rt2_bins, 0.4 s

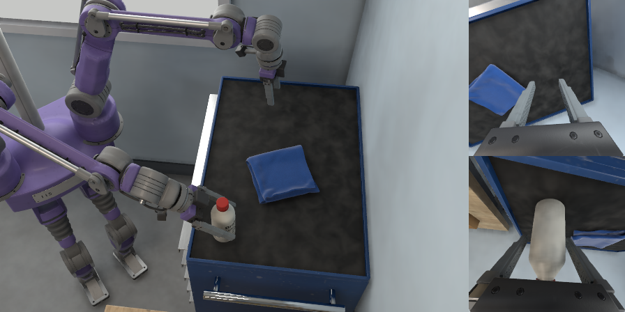R 592 243 69, 48 59 -64, -77 63 0, 80. L 379 569 151, -3 19 -98, -53 83 17, 50. Camera 1086 -127 1134, -48 38 -79, 62 78 0

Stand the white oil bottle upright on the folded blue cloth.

0 128 128 127 128 128 128 108 128 128 128 128 128 128 97
